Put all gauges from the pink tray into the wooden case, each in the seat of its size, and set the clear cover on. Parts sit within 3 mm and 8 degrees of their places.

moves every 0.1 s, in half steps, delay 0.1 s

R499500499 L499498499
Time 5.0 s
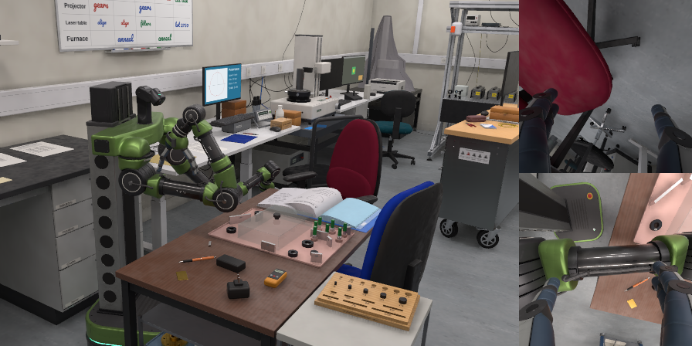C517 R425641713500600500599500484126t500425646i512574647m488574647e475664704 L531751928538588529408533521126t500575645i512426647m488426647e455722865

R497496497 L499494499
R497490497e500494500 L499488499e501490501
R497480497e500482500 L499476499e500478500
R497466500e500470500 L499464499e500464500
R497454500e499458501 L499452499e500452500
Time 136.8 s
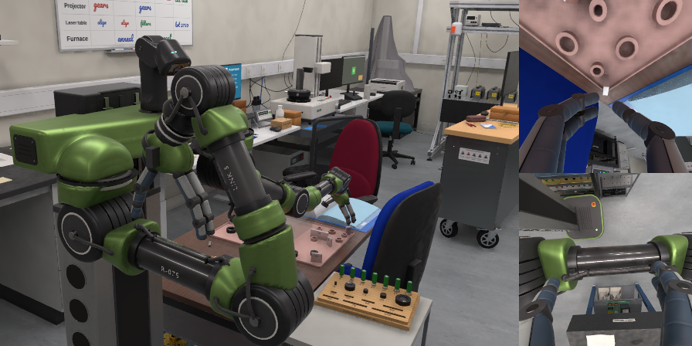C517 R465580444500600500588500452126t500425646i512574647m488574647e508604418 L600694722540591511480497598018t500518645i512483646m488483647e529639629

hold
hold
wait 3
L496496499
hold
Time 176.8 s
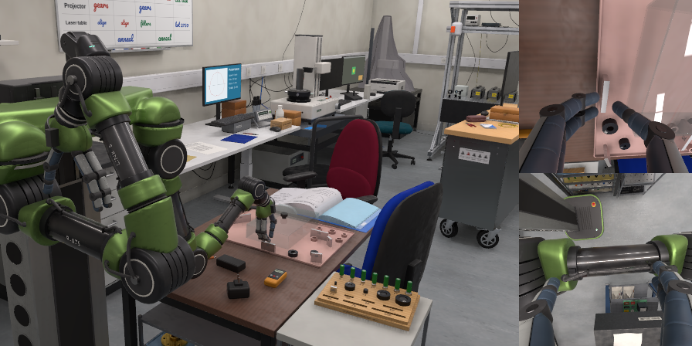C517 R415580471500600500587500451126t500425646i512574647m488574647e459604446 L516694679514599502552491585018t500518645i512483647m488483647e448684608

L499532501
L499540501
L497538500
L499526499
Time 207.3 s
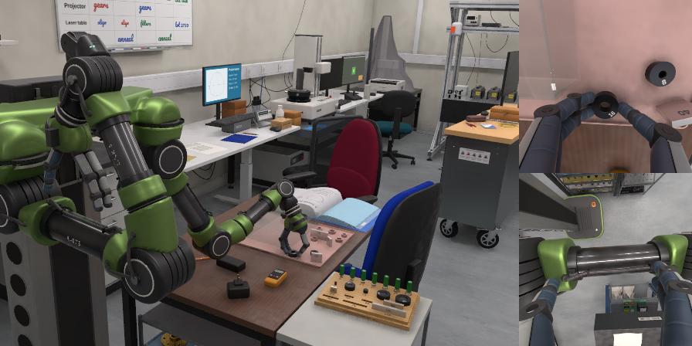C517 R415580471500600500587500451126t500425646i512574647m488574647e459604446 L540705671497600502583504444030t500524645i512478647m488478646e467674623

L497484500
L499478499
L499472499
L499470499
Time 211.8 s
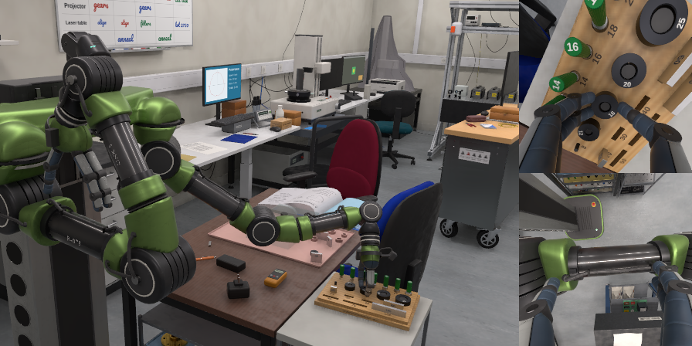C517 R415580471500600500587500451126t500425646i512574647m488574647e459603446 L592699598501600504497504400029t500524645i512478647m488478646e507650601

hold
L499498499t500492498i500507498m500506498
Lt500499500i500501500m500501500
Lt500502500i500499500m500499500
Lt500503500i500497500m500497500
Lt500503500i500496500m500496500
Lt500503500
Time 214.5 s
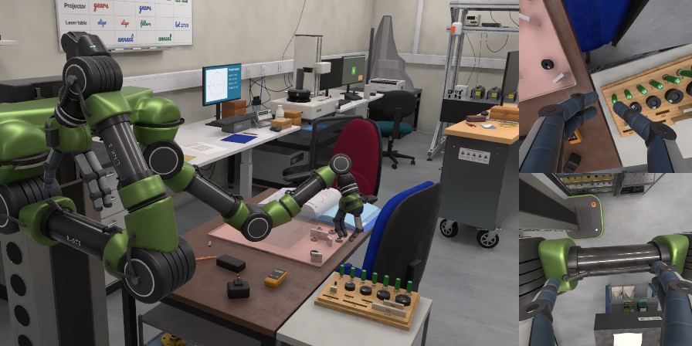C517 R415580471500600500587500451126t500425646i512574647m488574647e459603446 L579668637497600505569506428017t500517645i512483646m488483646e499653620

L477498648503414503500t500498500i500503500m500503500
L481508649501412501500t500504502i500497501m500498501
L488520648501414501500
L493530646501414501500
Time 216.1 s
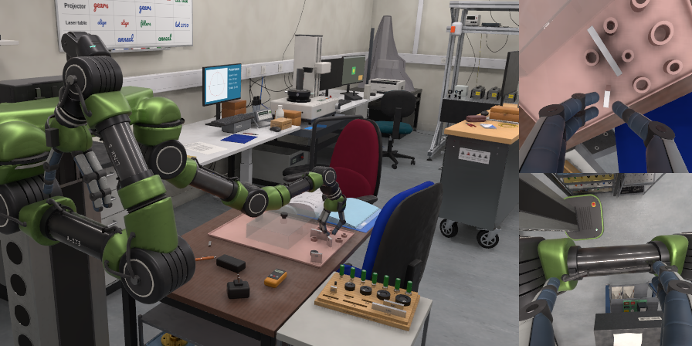C517 R415580471500600500587500451126t500425646i512574647m488574647e458604445 L577694694491600497594510534018t500518645i512483647m488483647e496642639

hold
L499514499
L499530499
L497540497
L497536500
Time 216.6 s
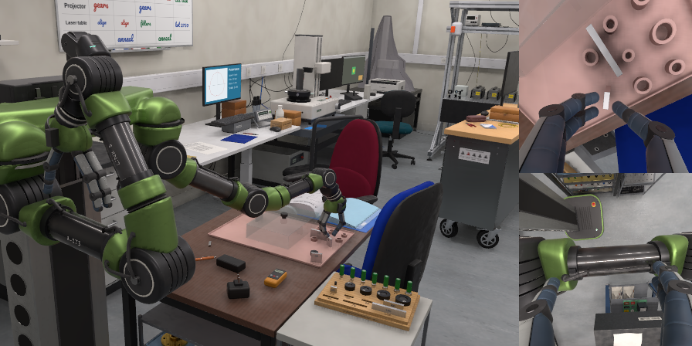C517 R415580471500600500587500451126t500425646i512574647m488574647e458604445 L577697694491600497594510534018t500518645i512483647m488483647e496642639

L496524499
L497512500
hold
Lt500496500i500504500m500504500
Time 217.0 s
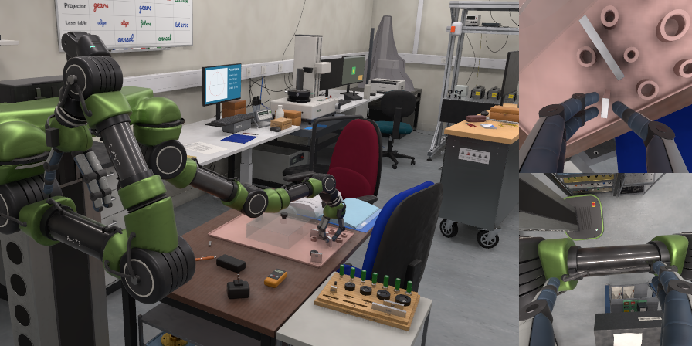C517 R415580471500600500587500451126t500425646i512574647m488574647e458604445 L577701694491600496594510534018t500518645i512483647m488483647e496642639

Lt500495500i500505500m500505500
Lt500495500i500505500m500505500
Lt500495500i500505500m500505500
Lt500495500i500505500m500505500
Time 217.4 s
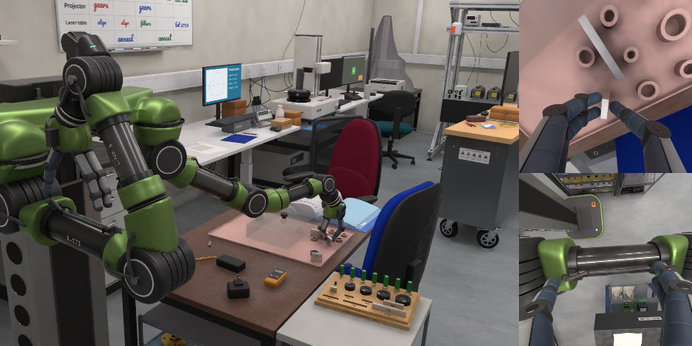C517 R415580471500600500587500451126t500425646i512574647m488574647e458604445 L577701694491600497594510534008t500513645i512488647m488488647e496642639

Lt500501500i500502500m500501500
Lt500493496i500506497m500506497
Lt500485492i500511494m500512494
Lt500479489i500515493m500516493
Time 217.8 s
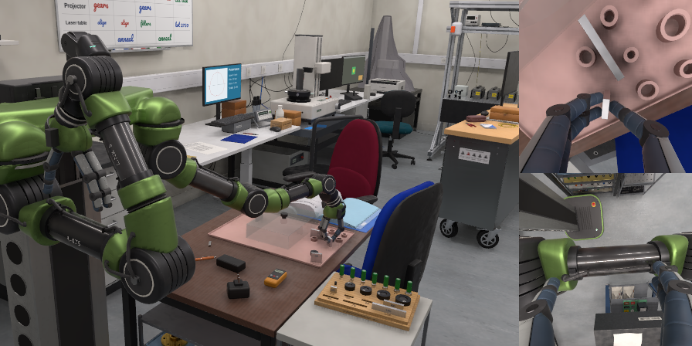C517 R415580471500600500587500451126t500425646i512574647m488574647e458604445 L577701694491600497594510534004t500511645i512490646m488490646e496642639

L497494497m500515493
L497490497
L497482497
L497476500i500515493
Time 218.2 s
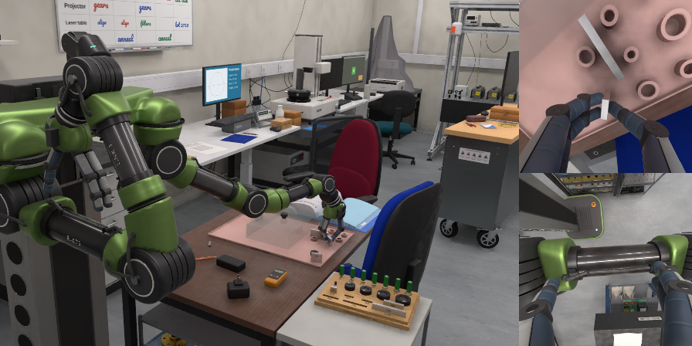C517 R415580471500600500587500451126t500425646i512574647m488574647e458604445 L577701694491600497594510534003t500510644i512490646m488490646e496643638

L497472500
L497470500
L497476500
hold
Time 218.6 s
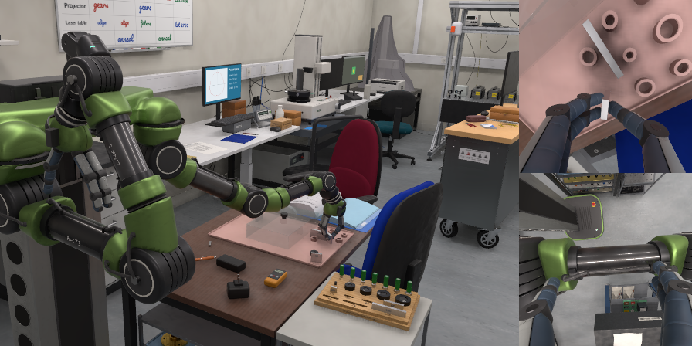C517 R415580471500600500587500451126t500425646i512574647m488574647e458604445 L577697694491600497594510534003t500510644i512490646m488490646e496642639

hold
L497494497
hold
hold
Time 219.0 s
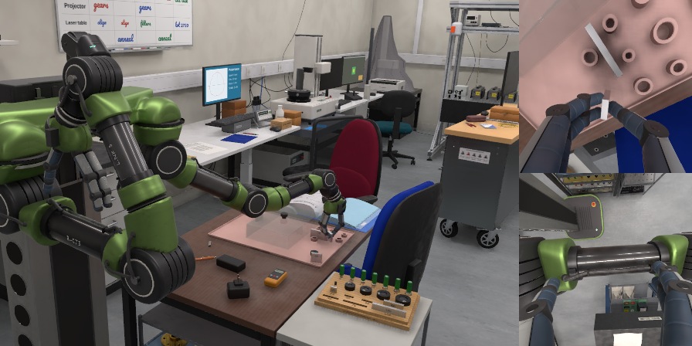C517 R415580471500600500587500451126t500425646i512574647m488574647e458604445 L577696694491600497594510534003t500510644i512490646m488490646e496643639

L497468500
L497438500503504500500
L497402500509510503500
L497382500513518507500
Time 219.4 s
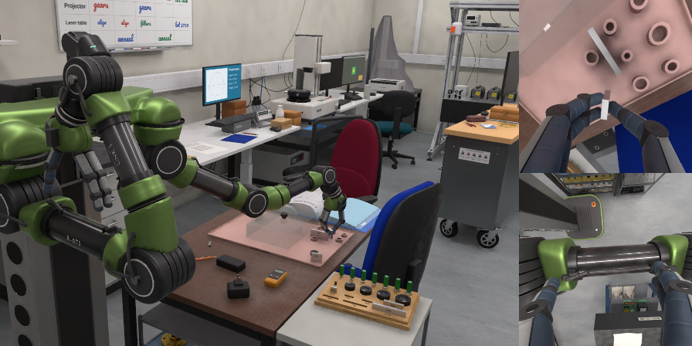C517 R415580471500600500587500451126t500425646i512574647m488574647e458604445 L577689694491600498594509532003t500510644i512490646m488490646e496642639

L499364501522532512500
L500354503530546514500
L503354503537560518500t500482491
L506360503543568521500
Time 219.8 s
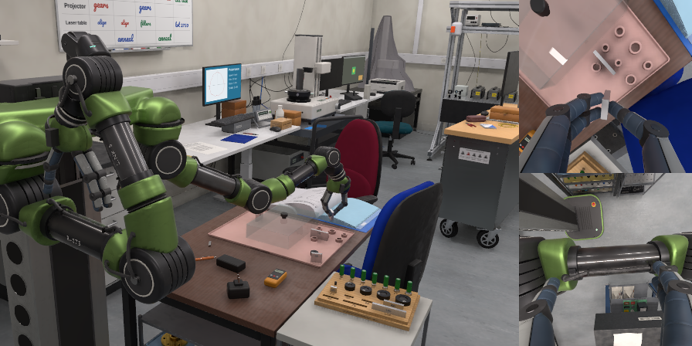C517 R415580471500600500587500451126t500425646i512574647m488574647e458604445 L577668695485598515598513513003t500510644i512490646m488490646e500637638

L511372502546574524500
L518382501548576525500
L525392499548576525500
L532400495546576524500
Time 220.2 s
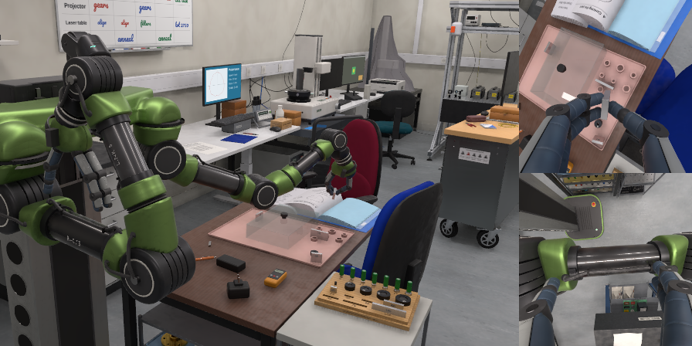C517 R415580471500600500587500451126t500425646i512574647m488574647e458604445 L580649697485588545594527478003t500510644i512490646m488490646e505633635

L536406490546576524500
L540412483546576524500
L545416479548576525500
L549422471546576527500
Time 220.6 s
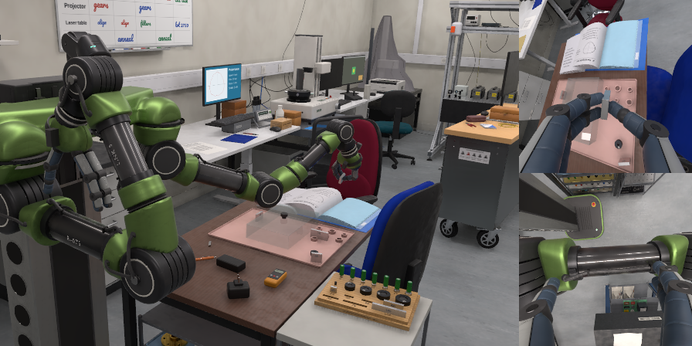C517 R415580471500600500587500451126t500425646i512574647m488574647e458604445 L588633695501570572570550450003t500510644i512490646m488490646e509630631

L551428463546576527500
L554434457545578525500
L555440450545578525500
L556446443543578527500
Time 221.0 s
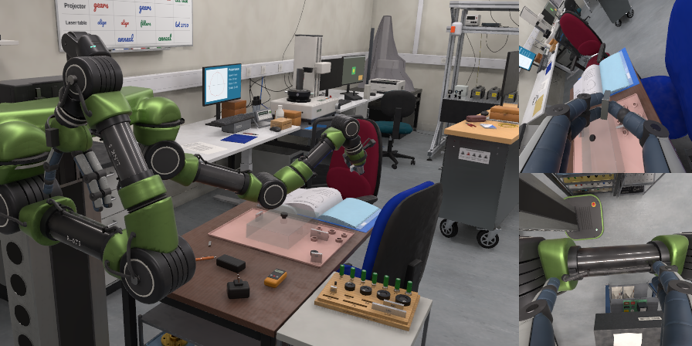C517 R415580471500600500587500451126t500425646i512574647m488574647e459603445 L596623690522554581542569442003t500510644i512490646m488490646e511630626

L554452433545578528500m500516492
L554460424545578528500
L551466419545576528500
L551472413543576527500
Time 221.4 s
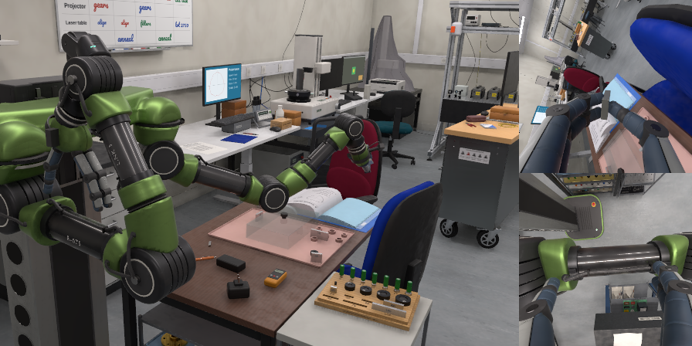C517 R415580471500600500587500451126t500425646i512574647m488574647e459603445 L606617679549541577507587450003t500510644i512490646m488490646e513631621

L545476408542576528500
L540484401544578530500
L534490395544578530500
L529494390544578530500
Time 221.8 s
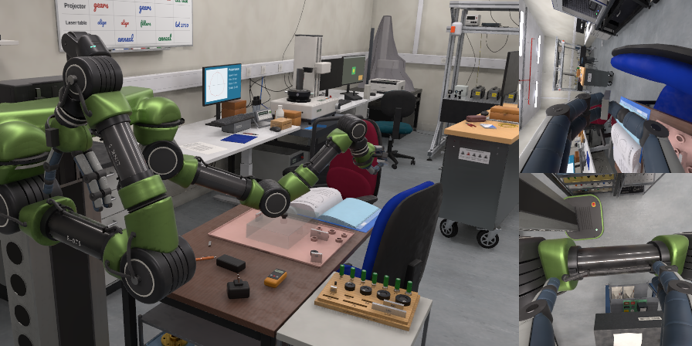C517 R415580471500600500587500451126t500425646i512574647m488574647e459603445 L614614664572534560476594476003t500510644i512490646m488490646e514633615

L520500387542578531500
L511506385542576531500
L503512385544576532500
L497518385542576534500
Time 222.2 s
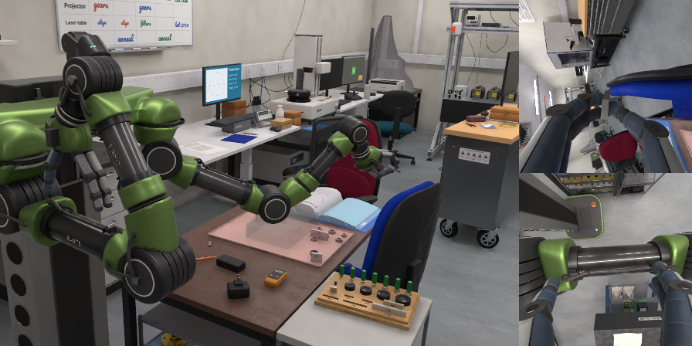C517 R415580471500600500587500451126t500425646i512574647m488574647e459603445 L617615645586537534457590512003t500510644i512490646m488490646e514636610

L489526386542576534500
L482534387542576534500
L472544389542576534500
L465550394541576535500
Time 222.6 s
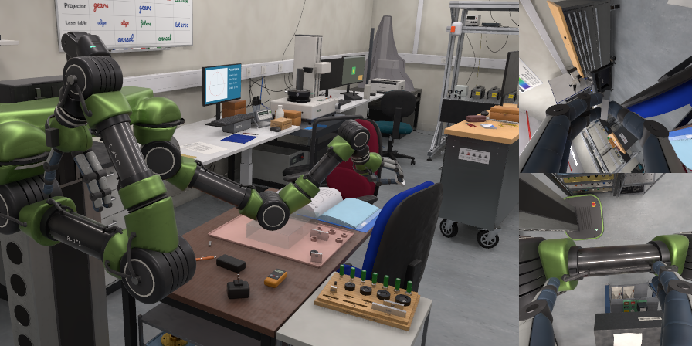C517 R415580471500600500587500451126t500425646i512574647m488574647e459603446 L616620627587548507455574550003t500510644i512490646m488490646e513639604

L455556398541576535500
L447564404541576538500
L440570412541576538500
L435578417541574538500
